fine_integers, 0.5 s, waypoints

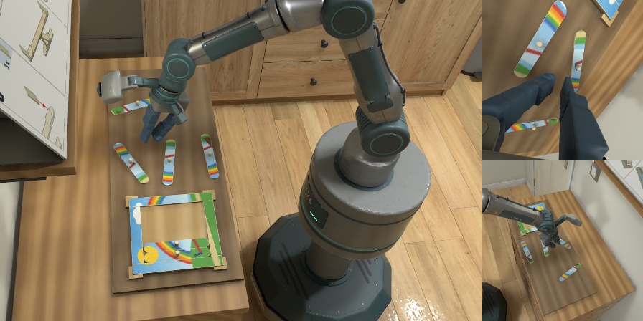R 615 -162 73, 35 2 -94, 94 3 35, 14. Camera 800 729 1143, -29 -55 -78, -94 34 10
61518,-16243,7307,19961,20706,3832,1426

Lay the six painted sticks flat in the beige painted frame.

61141,-29972,5867,19116,21609,3818,1425
